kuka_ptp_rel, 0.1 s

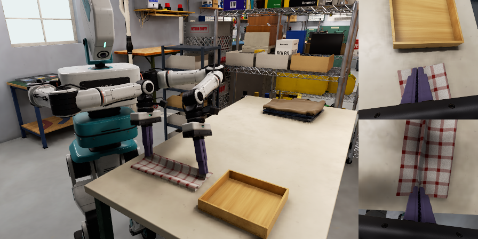R joints 96 -8 -89 100 -96 97 81, 338 95 29, 23 -8 -97, 42 -89 17, 2. L joints 102 52 -104 109 -106 62 92, 560 210 30, 47 -11 -87, 41 -85 33, 2. Torso joints 229. Base. Camera 1203 -226 499, -83 44 -34, 48 88 -2

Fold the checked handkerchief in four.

R: PTP_REL {A1 -0.03, A2 -0.10, A3 -0.04, A4 -0.07, A5 -0.02, A6 -0.01, A7 0.04}
R: GRIP(5.2)
L: PTP_REL {A1 -0.06, A2 -0.05, A3 -0.03, A4 -0.09, A5 -0.04, A6 -0.08, A7 -0.01}
L: GRIP(5.6)
